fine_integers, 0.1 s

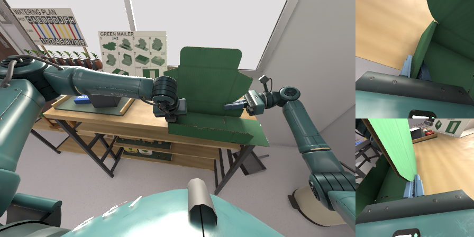R 547 -141 60, 1 95 -31, 100 -1 -1, 3. L 477 83 30, 49 0 -87, 14 -99 7, 18. Base. Head 8 43. Camera 111 12 369, 72 10 -68, 14 -99 0
54746,-14112,5952,-14447,-14245,-10472,256,47686,8321,2961,29944,2337,7864,1756,0,0,0,1408,7499

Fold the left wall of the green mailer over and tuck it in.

54709,-14142,5658,-14445,-14372,-10372,0,48031,7875,3149,30019,481,8993,917,1,12,0,1385,7483
